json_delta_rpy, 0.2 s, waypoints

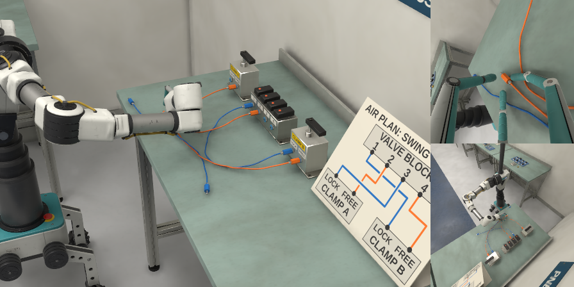R 525 -293 917, 0 81 -59, 0 -59 -81, 35, tips 0 -20 200, 20 15 200, -22 14 201. Base. Camera 64 -1983 1947, 29 78 -56, 93 -36 -1

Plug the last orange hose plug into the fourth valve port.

{"arm": {"position": {"x": -0.1, "y": -26.2, "z": 5.7}, "rotation": {"roll": 7.7, "pitch": -0.1, "yaw": 0.0}, "grip": 0.16, "thumb": {"thumb_x": 0.0, "thumb_y": -0.3, "thumb_z": 0.2}, "index": {"index_x": -3.0, "index_y": -4.0, "index_z": -1.0}, "middle": {"middle_x": 3.8, "middle_y": -3.8, "middle_z": -1.0}}, "base": {"forward": -0.1, "left": -0.1, "turn_left": 0.0}}
